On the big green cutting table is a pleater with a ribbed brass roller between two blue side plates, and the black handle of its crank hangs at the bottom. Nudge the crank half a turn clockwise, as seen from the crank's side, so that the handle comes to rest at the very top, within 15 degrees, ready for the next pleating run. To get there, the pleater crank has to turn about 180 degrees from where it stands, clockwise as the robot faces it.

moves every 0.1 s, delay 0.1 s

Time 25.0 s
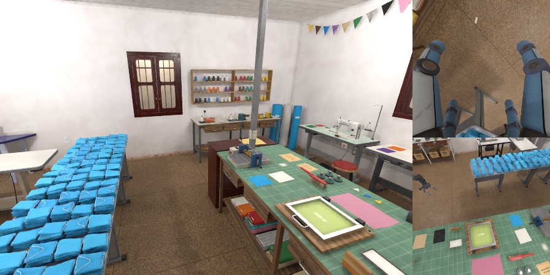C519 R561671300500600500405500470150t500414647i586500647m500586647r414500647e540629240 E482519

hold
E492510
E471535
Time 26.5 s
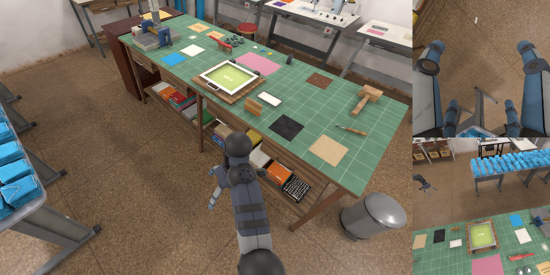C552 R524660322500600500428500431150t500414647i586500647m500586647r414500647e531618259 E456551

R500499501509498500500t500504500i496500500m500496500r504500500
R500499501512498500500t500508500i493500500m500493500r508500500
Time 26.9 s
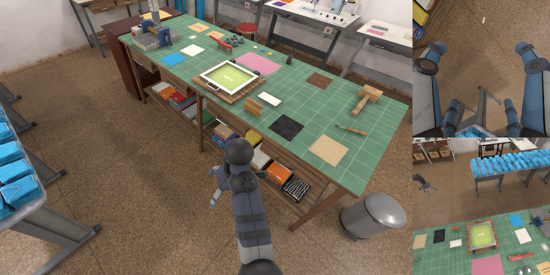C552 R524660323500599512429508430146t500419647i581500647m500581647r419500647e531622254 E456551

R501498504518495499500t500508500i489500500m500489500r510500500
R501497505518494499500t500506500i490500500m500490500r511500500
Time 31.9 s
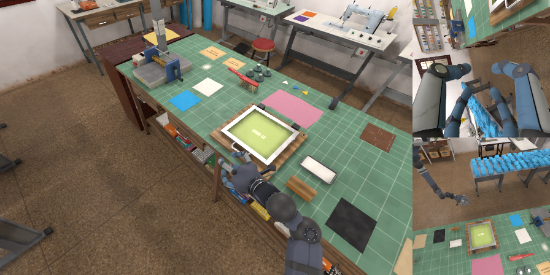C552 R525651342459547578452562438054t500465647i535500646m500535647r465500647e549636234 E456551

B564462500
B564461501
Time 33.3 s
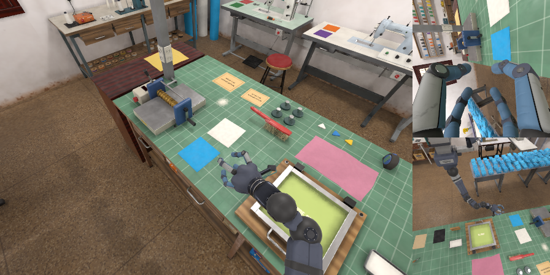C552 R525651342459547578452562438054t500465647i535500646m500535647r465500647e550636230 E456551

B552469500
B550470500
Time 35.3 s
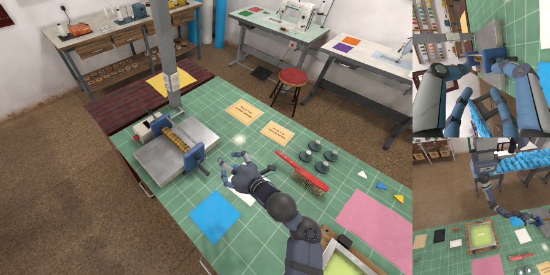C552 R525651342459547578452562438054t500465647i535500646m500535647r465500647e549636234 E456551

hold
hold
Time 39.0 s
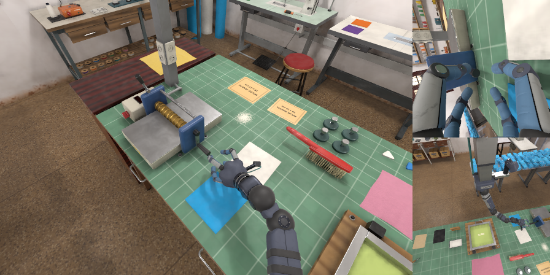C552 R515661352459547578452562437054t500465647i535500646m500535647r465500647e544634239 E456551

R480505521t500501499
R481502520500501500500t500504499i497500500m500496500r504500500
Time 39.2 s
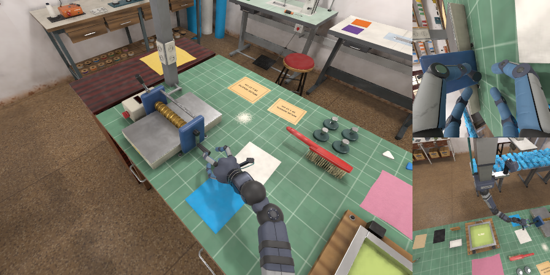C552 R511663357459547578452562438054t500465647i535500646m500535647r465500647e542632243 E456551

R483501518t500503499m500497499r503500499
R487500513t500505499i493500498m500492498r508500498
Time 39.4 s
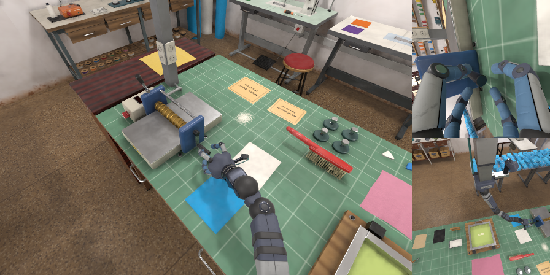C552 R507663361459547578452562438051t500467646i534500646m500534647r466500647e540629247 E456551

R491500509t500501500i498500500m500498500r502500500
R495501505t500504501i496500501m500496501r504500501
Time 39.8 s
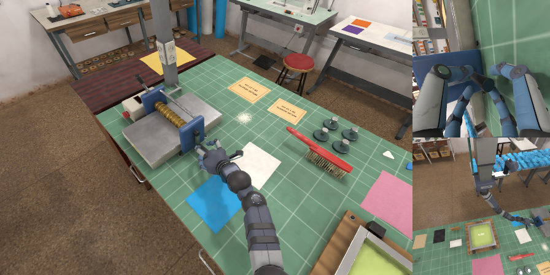C552 R503663365460547579452562438043t500471646i530500647m500529646r471500646e538626251 E456551

R500500500t500505500i495500500m500495500r505500500
Rt500505500i495500500m500495500r505500500
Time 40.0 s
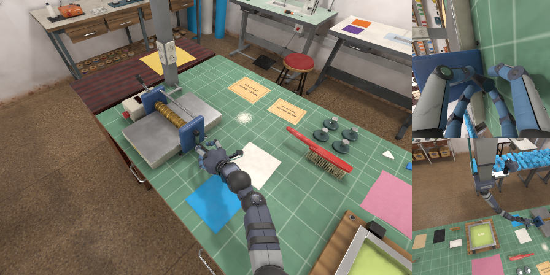C552 R503663365460547579452562438038t500473646i527500646m500527647r473500646e537625251 E456551

Rt500505500m500495500r505500500
Rt500505500i495500500m500495500r505500500
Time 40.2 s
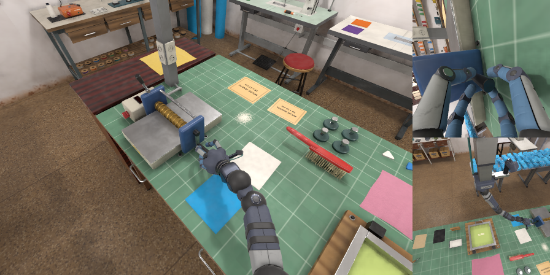C552 R503663365460547579452562438033t500476647i525500647m500525647r475500647e537625251 E456551

Rt500505500i495500500m500495500r505500500
Rt500505500i495500500m500495500r505500500
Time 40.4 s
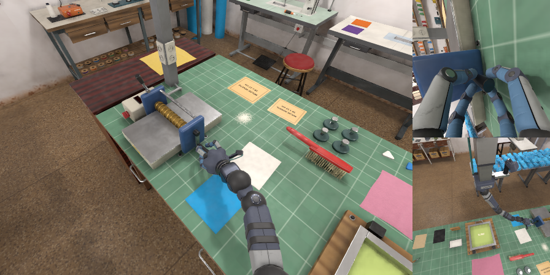C552 R503663365460547579452562438027t500479647i522500647m500522647r478500647e537625252 E456551

Rt500505500i499500500m500495500r505500500
Rt500505500m500495500r501500500
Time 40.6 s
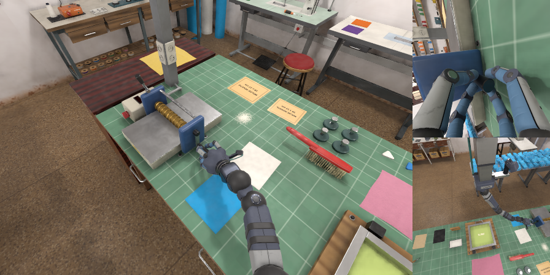C552 R503663365460547579452562438020t500483647i520500647m500519647r481500647e537625251 E456551

Rt500499500m500497500
Rt500504497i491500496m500493496r507500496
Rt500509495i485500493m500488493r514500493
Rt500512494i481500491m500485491r517500492
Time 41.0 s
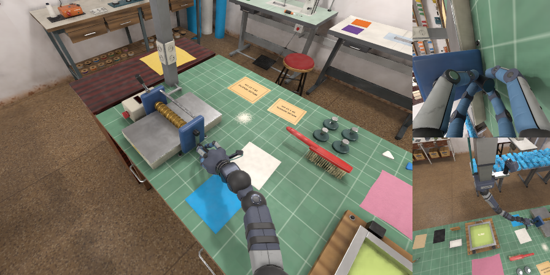C552 R503663365460547579452562438018t500483647i520500647m500517647r482500647e537625251 E456551

Rt500508496i487500494m500490495r511500495
hold
R499500498499502502500
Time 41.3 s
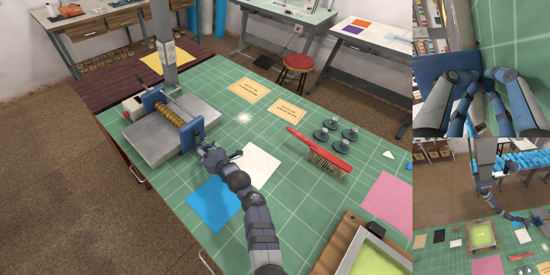C552 R503663365459547579452562438016t500484646i519500647m500516646r483500646e537625252 E456551

R496499496497504505500i488500495
R493499493495505509500i487500494m499489494r512499495
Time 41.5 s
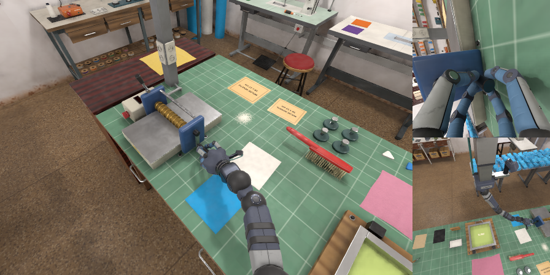C552 R503663365460547579451562438016t500484646i519500647m500516646r483500646e537626251 E456551

R491498491494507511500t500509496i485500493m499487494r513499494
R490496490493508513500t500508496i487500494m499490495r511499495
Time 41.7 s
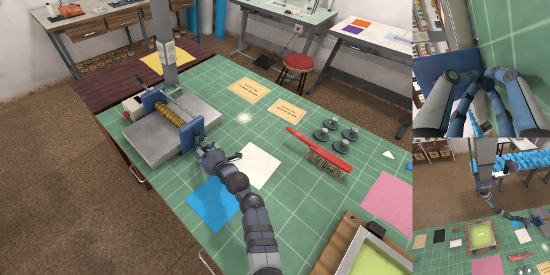C552 R502663364460547579446558438016t500484646i519500647m500516646r483500646e537627250 E456551

R490495490493508514500t500509496i485501494m499489495r512499495
R491494491494508515500t500510495i485501493r513499494
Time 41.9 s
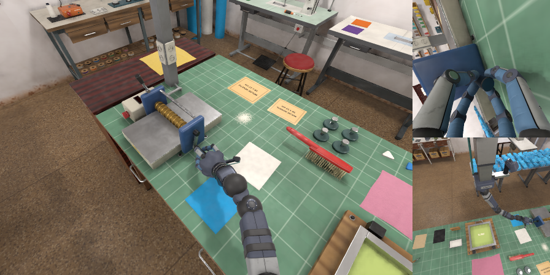C552 R499662362460547579436547439016t500484647i520499647m500515646r483500646e536628248 E456551

R491492491494508515500t500511494i483501491m500488494r514499493
R491491491494507516500t500512494i482501491r514499493
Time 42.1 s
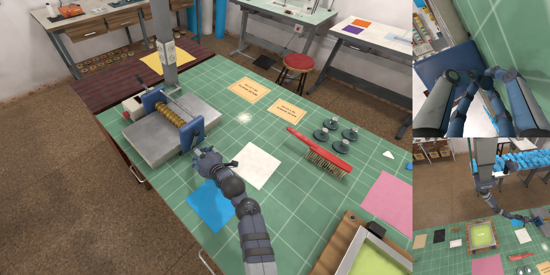C552 R497661360459546579427536441015t500484647i520499647m500515645r483500646e535630246 E456551

R492490492495507516500
R493489493496507516500m500489495
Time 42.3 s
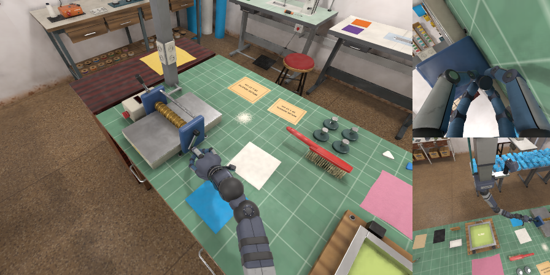C552 R495659358458545579421524444015t500483647i519499647m500514645r484499646e535631244 E456551

R494488493496507516500t500513493i483500491r513500494
R495487494496506516500
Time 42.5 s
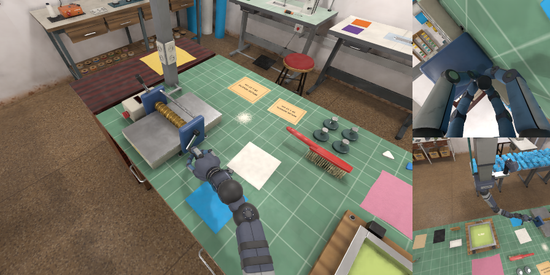C552 R493657356457542580416512448015t500483647i519500647m500514645r485499646e534632242 E456551

R496486495496506517500
R497486496496505517500i483499491m501490496r510501495
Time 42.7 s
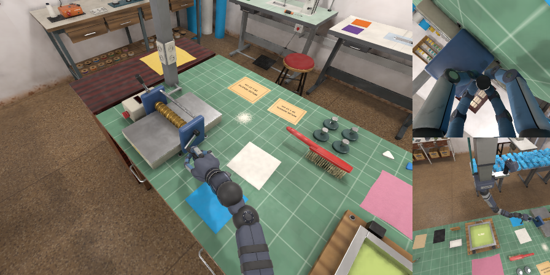C552 R492654355455539580413499451015t500483647i519500647m500514645r486498645e534633241 E456551

R498486497496505517500
R499485499495505517500i483497492m502490496r509502495
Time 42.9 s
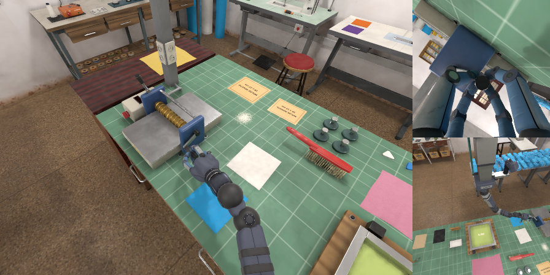C552 R491651354453536581412486455015t500483647i519500646m499514645r486498645e535634240 E456551

R499485500495505517500
R500484501495505517500
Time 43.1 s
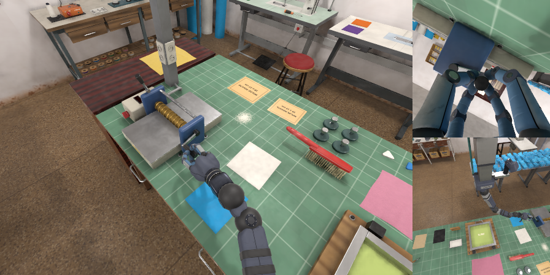C552 R491649353452533581413473459015t500483647i519501646m499514645r486498645e535634239 E456551

R501484502495504516500
R503484503495504516500i484495492m504491496r508502496
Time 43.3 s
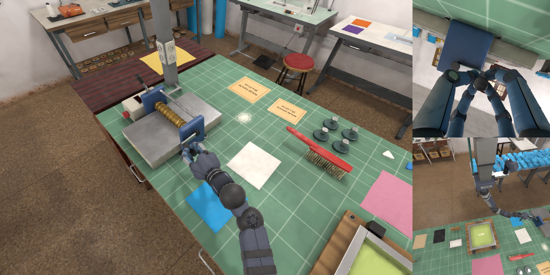C552 R491645353450530582416460464015t500483647i518501646m499514645r486498645e535634239 E456551

R504485504494504516500
R505485505493505516500
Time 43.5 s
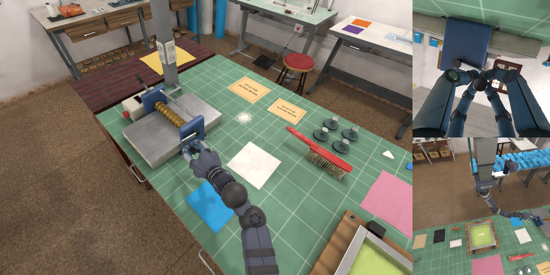C552 R491642353449527582421448468015t500483647i518501646m499514645r486498645e536634239 E456551

R506485507493505516500
R507486508492505515500t500515492i484493493m505491496
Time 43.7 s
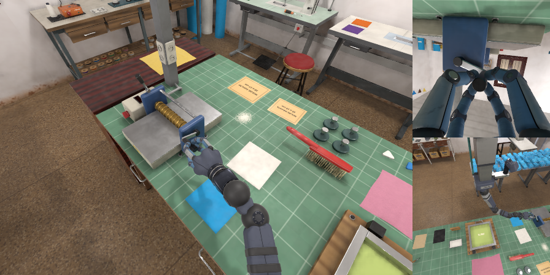C552 R492639354448526582427437474016t500482647i518501646m499514645r486499645e537633240 E456551

R508487508491505514500
R509488509491505514500i485492493m506492496r508502496
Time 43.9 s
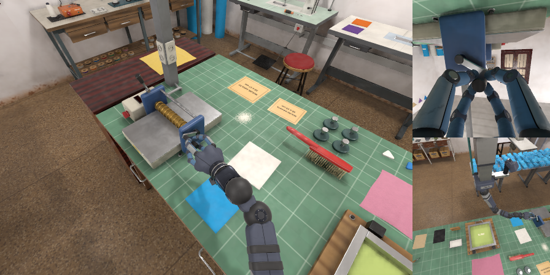C552 R493636355448525582435427480016t500482647i518501645m498514645r486498645e537633242 E456551

R509489510491505514500
R510490510491505514500m507491496r507503497
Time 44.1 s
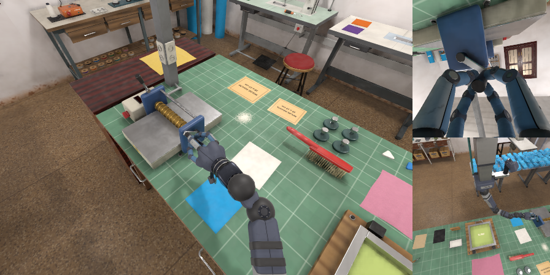C552 R494634356448525582441421486015t500483647i518499646m498514645r486498645e538631243 E456551

R511491511491505515500
R512493512491505515500
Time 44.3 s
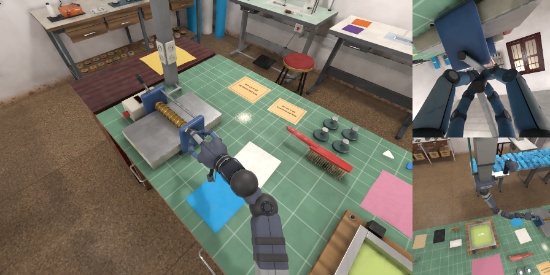C552 R496632358448524582452412496016t500483647i518499646m498514645r486499645e539630245 E456551

R512494512491505514500t500515492i485495493m508491496
R512496512491505513500
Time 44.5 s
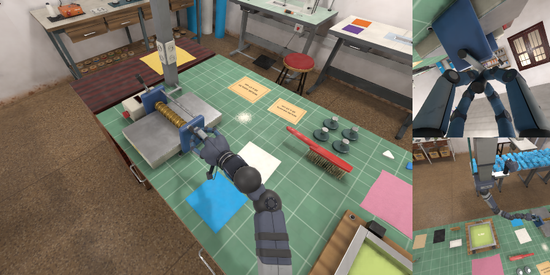C552 R498630360448524582464407504016t500483647i517499645m499515645r485499646e540629247 E456551

R511497512491505512500
R511498511492504511500
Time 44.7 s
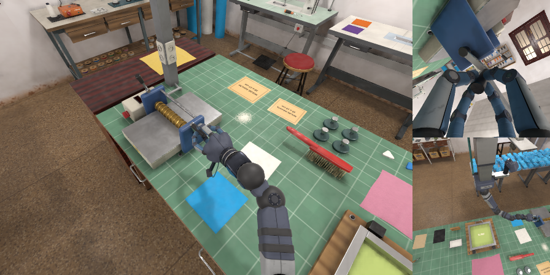C552 R500629362448524582474404511016t500483647i517499645m499515646r485499646e542627249 E456551

R509500510494504509500
R507500507496503506500i487493494r509503495
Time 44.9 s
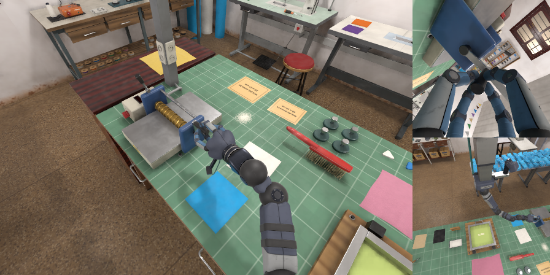C552 R502628364448524582483403518016t500483647i517500645m499515646r485498646e543626251 E456551

hold
hold
